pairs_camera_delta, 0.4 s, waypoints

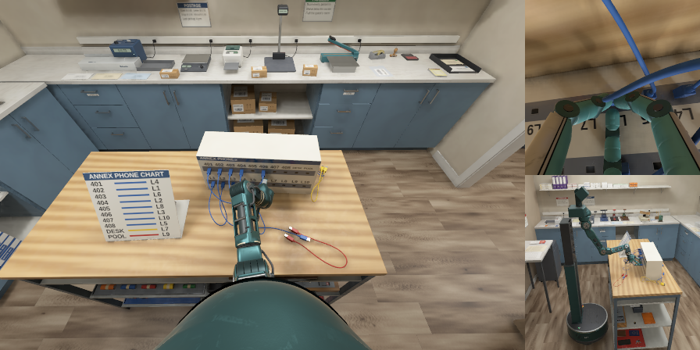R 4 63 902, 8 -17 98, -74 -67 -5, 7, tips 0 -9 153, 9 5 152, -14 8 152. Base. Head 0 50. Camera 807, 0 -64 -77

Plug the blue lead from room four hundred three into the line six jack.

position x=+1 y=+0 z=+2 grip=+16 thumb thumb_x=+0 thumb_y=-11 thumb_z=-1 index index_x=+11 index_y=+6 index_z=-2 middle middle_x=+0 middle_y=+0 middle_z=+0 | base forward=+0 left=+0 turn_left=+0.0
